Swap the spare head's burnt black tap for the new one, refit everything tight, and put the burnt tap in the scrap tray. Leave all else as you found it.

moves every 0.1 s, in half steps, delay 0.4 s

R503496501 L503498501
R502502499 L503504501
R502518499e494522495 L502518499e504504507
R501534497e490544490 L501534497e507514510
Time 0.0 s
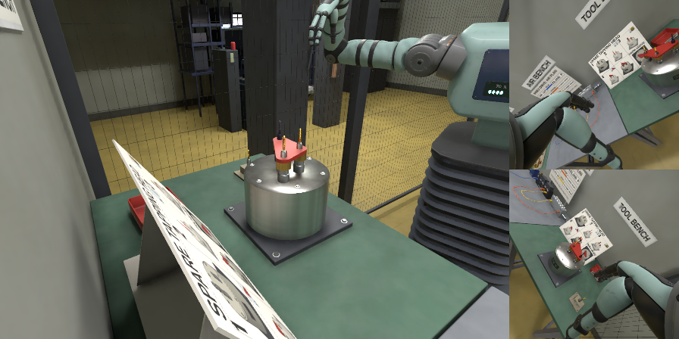C526 R549507467500600500432500426081t513490603i518589604m503589605e576517532 L614504375500600500568500573081t513510603i518411604m503410605e690461346

R501544497502500499500e488556486 L499546496502500499500e502528506
R501550497e490558490 L499552496e499530503
R502546499e493556493 L503546498e498530501
R506536501e493548493 L507534503e498530501
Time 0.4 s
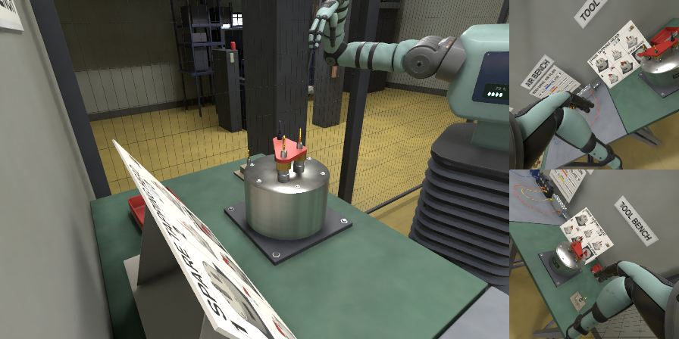C526 R549511467500600500432500426081t513490603i518589604m503589605e576520532 L614508375500600500568500573081t513510603i518411604m503410605e690461347

R507532503e492544491 L508532504e498530501
R507532503e492544491 L507532503e499530503
R507524503498500501500e492538491 L504522502498500501500e502528506
R505508504e493522493 L505506504e504518509
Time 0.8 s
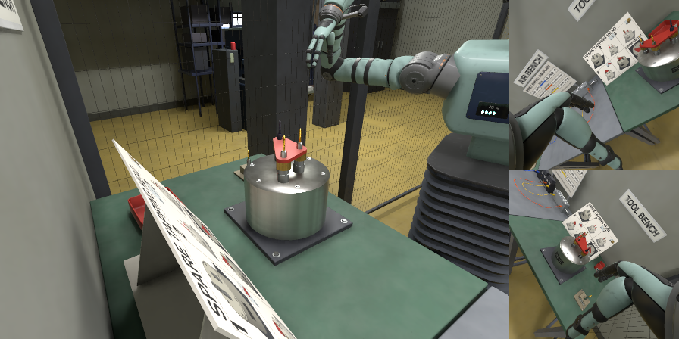C526 R548522466501600501432501426081t513490603i518589604m503589605e574532529 L613519374501600501568499573081t513510603i518411604m503410605e691468347

R505496504 Le506504508
L507494503
hold
hold
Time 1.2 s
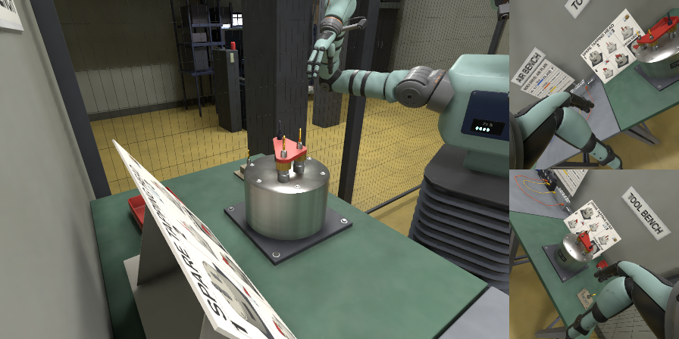C526 R549529467500600500432500426081t513490603i518589604m503589605e572542528 L614526374500600500568500573081t513510603i518411604m503410605e691474348

hold
B505499494
B515496481
B528493464
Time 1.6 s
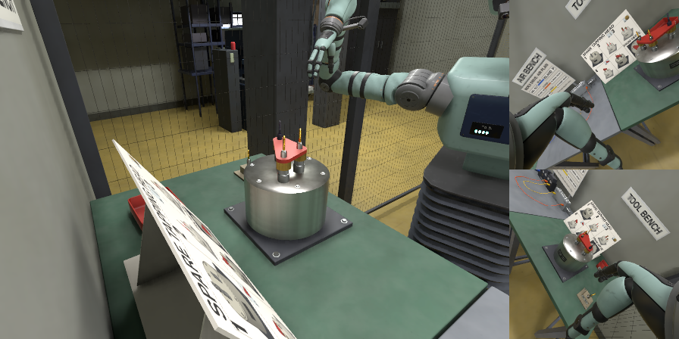C526 R549528467500600500432500426081t513490603i518589604m503589605e572543527 L614525375500600500568500573081t513510603i518411604m503410605e692475350

R492502496 B539490450
B546487441
B550485436
B550485435
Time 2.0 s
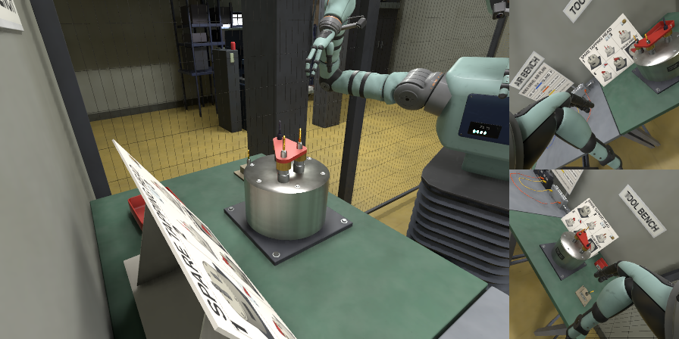C526 R548528471500600500429499429081t513490603i518589604m503589605e571543529 L609525376499600500571500571081t513510603i518411604m503410605e687475348

B545487441
B538489451
B527492465
B514496482
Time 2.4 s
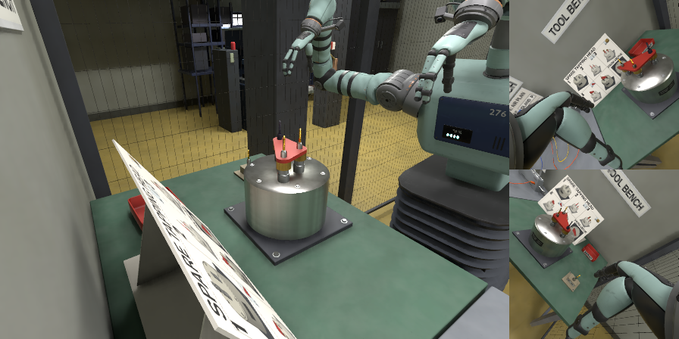C526 R533528484500600500417500444081t513490603i518589604m503589605e569543537 L575526379501600500583499556081t513510603i518411604m503410605e651475338

hold
hold
hold
hold
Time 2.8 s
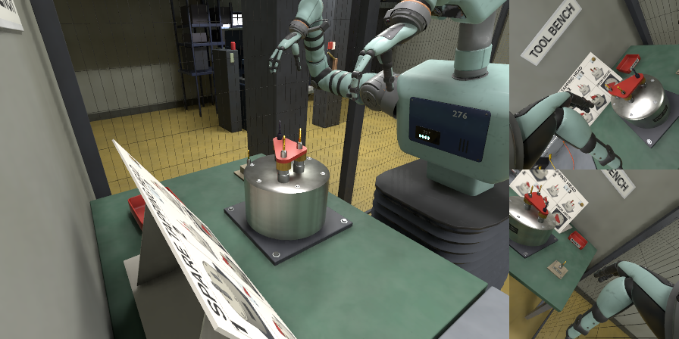C526 R526529497500600500411500455081t513490603i518589604m503589605e569543545 L554526387501600500589499545081t513510603i518411604m503410605e621474336

hold
hold
hold
hold
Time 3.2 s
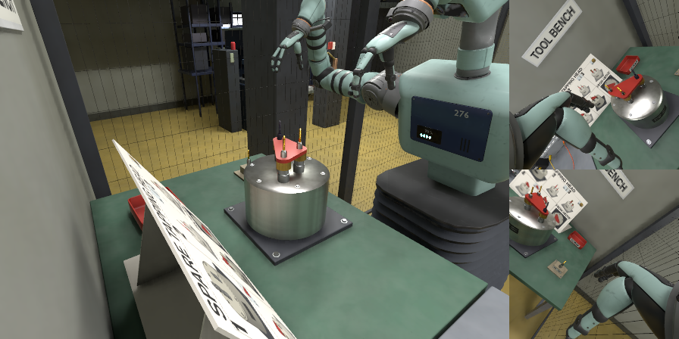C526 R527528497500600500411500455081t513490603i518589604m503589605e569543545 L555525387500600500589500545081t513510603i518411604m503410605e619474336

hold
hold
hold
R499498496501496502500
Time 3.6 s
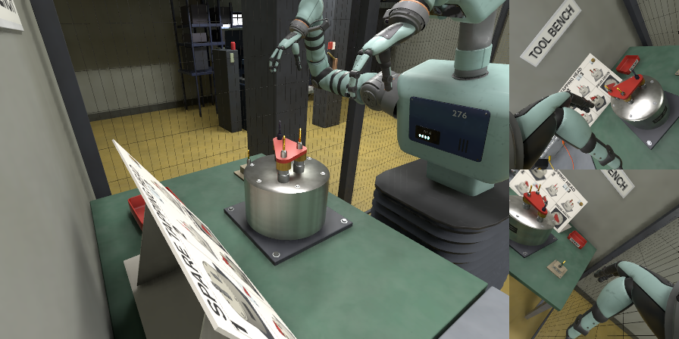C526 R526528497500600500411500455081t513490603i518589604m503589605e569543545 L554526387500600500589500545081t513510603i518411604m503410605e619475336

R498496489501490504500
R494496485502484506500
R491498480503480508500e493502497
R485498471501474512500e493502497
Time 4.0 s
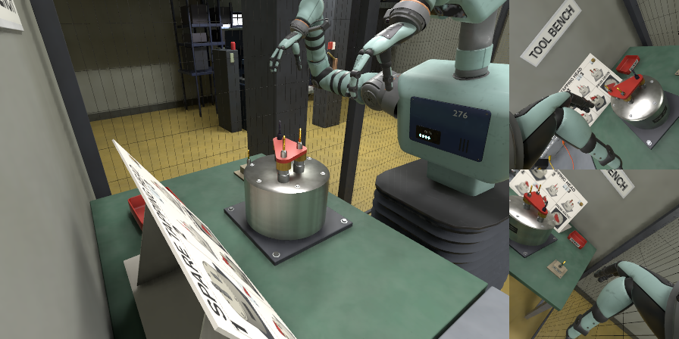C526 R526528497500600500411500455081t513490603i518589604m503589605e569543545 L554526387500600500589500545081t513510603i518411604m503410605e619475336

R484498462497468514500e487506495
R483496454497462517500e483506492
R483492444493458519500e483504492
R484488431486454522500e483506490
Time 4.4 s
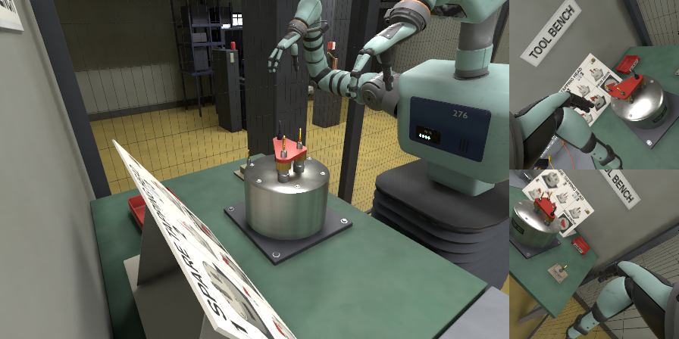C526 R524528493495600501418496443081t513490603i518589604m503589605e567543544 L555526387500600500589500545081t513510603i518411604m503410605e619475336

R489482420480452523500e477510487
R497476413474450525500e475508485
R501468405465450524500e477510487
R507456403457452522500e475508485
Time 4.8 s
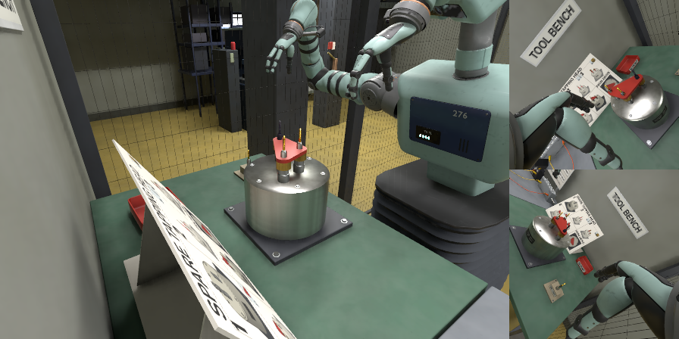C526 R519528481482598494440485422081t513490603i518589604m503590605e564543543 L554526387500600500589500545081t513510603i518411604m503410605e619475336

R513444404450456519500e475506485
R515432408441462516500e473504482
R513420416435470511500e473504482
R506412431430478504500e472504480
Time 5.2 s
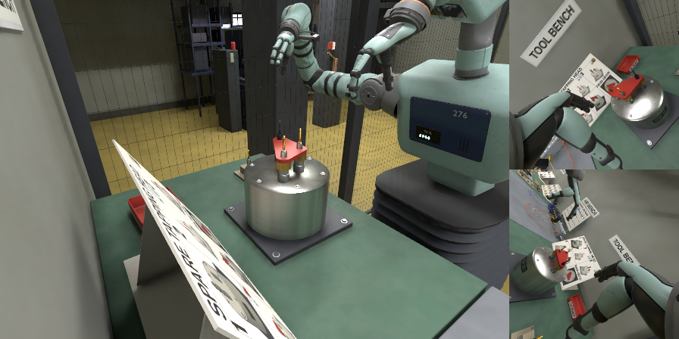C526 R517522460473590465477459412081t513490603i518589604m503590605e559544540 L554526387500600500589500545081t513510603i518411604m503410605e619475336

R493408444427488496500e471504479
R475410459429500488500e471504479
R453418474430512479500e474498479
R433432487434522470500e474500479
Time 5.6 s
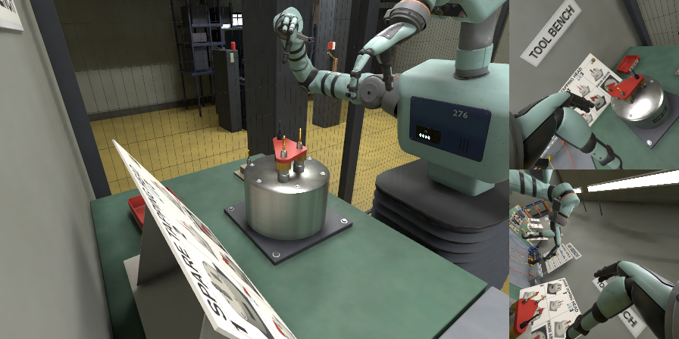C526 R520508442478567429501428431081t513489603i518589604m503590605e553543536 L555526387500600500589500545081t513510603i518411604m503410605e619475336

R416450497441530460500e469500473
R408470497450530447500e467496469
R416492490459526436500e464496464
R430514475470518431500e463496463
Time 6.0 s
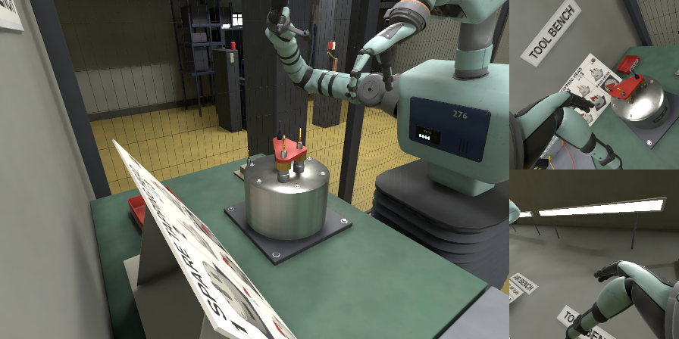C526 R512486431481519404491402482081t513489603i518589604m503590605e548541532 L554526387500600500589500545081t513510603i518411604m503410605e619475336

R444536461483514429500e462490458
R458556449501512430500e464480454
R470570445516514434500
R475580456532518440500
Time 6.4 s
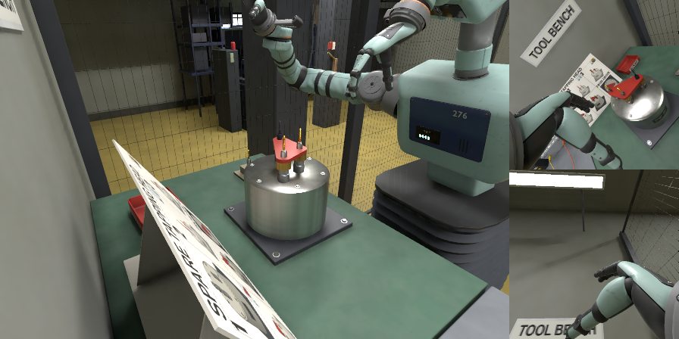C526 R492481430466498406451415520081t513489603i518589604m503590605e541540525 L554525387500600500589500545081t513510603i518411604m503410605e619475336

R475584478548520446500e483456468
R476580504560522452500e490446471
R484572523566520458500e493446476
R496560537566514462500e497450478 Le496502498
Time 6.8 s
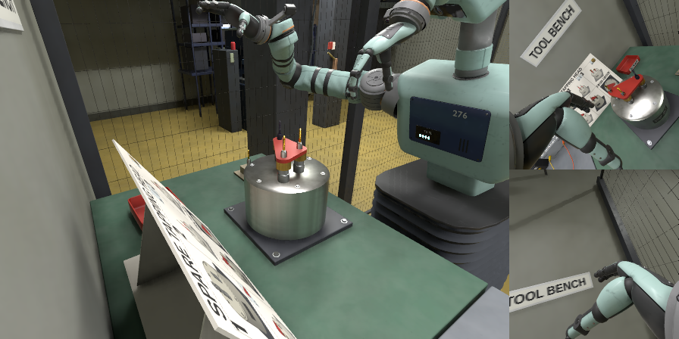C526 R481496419460520411418449525081t513489603i518589604m503590605e534536516 L554526387500600500589500545081t513510603i518411604m503410605e619474336

R508548543564508466500e501456480
R514536546558504468500e504458485
R519522545552502470500e504462485
R523512545545498474500e505470489
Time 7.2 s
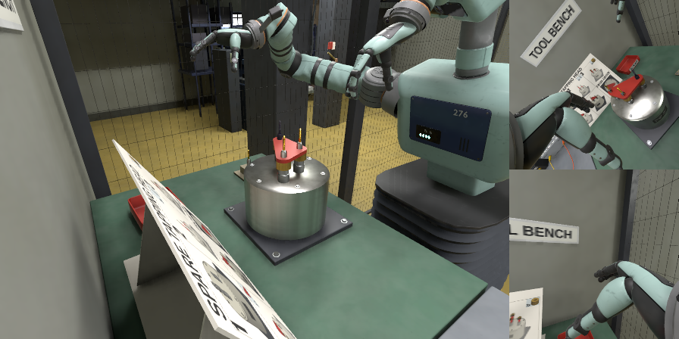C526 R476515422464569437407470521081t513489603i518589604m503590605e532525510 L554525387500600500589500545081t513510603i518411604m503410605e619474336

R525506541539496476500e505472489
R524500535533494480500e504478492
R519498528525494483500e504480492
R516496523520496487500
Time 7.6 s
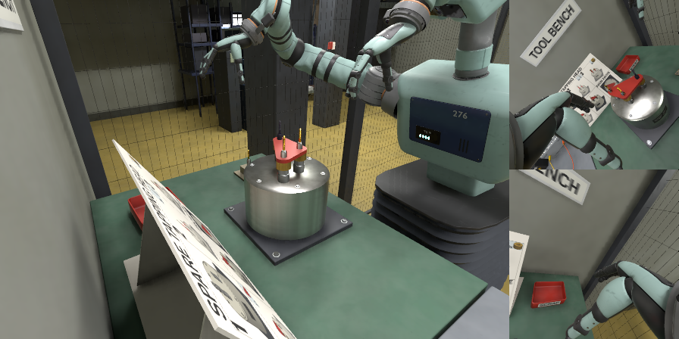C526 R480524433482595473402485513081t513489603i518589604m503590605e533516508 L554526387500600500589500545081t513510603i518411604m503410605e619475336

R511496517513498491500
R507496507508498494500
hold
R504496499
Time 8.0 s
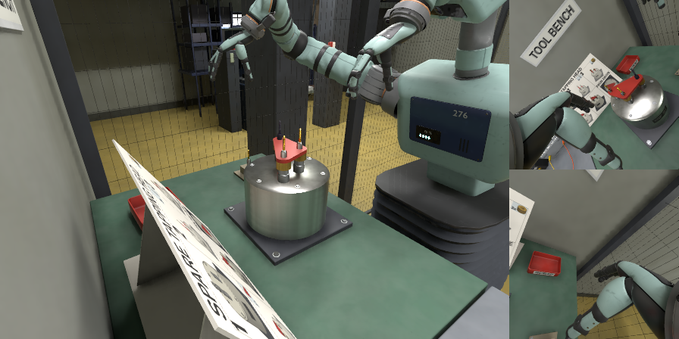C526 R484525442497600495400497507081t513489603i518589604m503590605e535510507 L555526387500600500589500545081t513510603i518411604m503410605e619475336

hold
hold
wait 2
R504494499
R506492498
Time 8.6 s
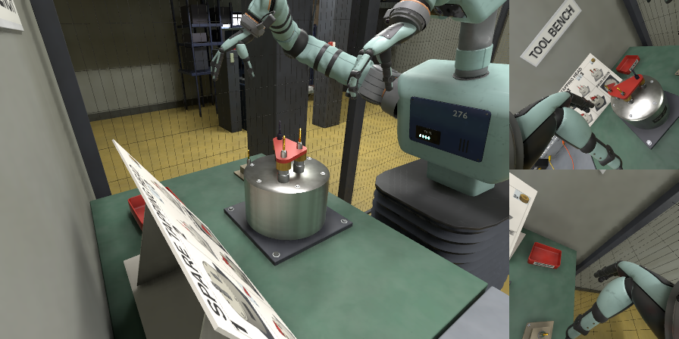C526 R485525444500600500400500505081t513489603i518589604m503590605e535509507 L555526387500600500589500545081t513510603i518411604m503410605e619475336

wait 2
L487500502500506500500e477516491
L467504505500514500500e455534484
L444510507500522500500e441544484
L425512507501528502500
